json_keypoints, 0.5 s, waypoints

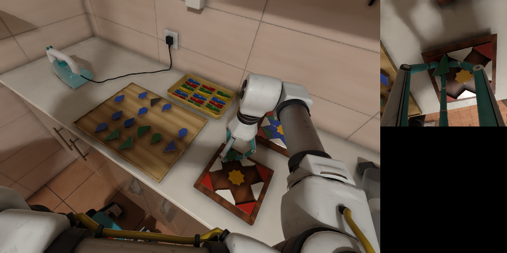R 519 -398 45, 0 0 -100, -71 -70 0, 29, tips 0 -22 199, 18 10 199, -17 10 199. Base. Camera 144 -430 598, 56 31 -76, 54 -84 5
{"arm": {"points": [519.5, -397.6, 165.1, 536.6, -380.5, 45.1, 501.9, -414.7, 45.2], "thumb": [0.0, -21.8, 199.4], "index": [18.0, 9.9, 199.5], "middle": [-17.5, 9.8, 199.4]}, "base": [0.0, 0.0, 0.000]}

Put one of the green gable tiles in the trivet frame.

{"arm": {"points": [519.6, -397.9, 160.0, 531.6, -386.0, 40.0, 507.5, -409.7, 40.0], "thumb": [0.0, -16.4, 198.0], "index": [11.6, 5.5, 197.5], "middle": [-12.2, 5.3, 197.5]}, "base": [0.0, -0.1, 0.000]}
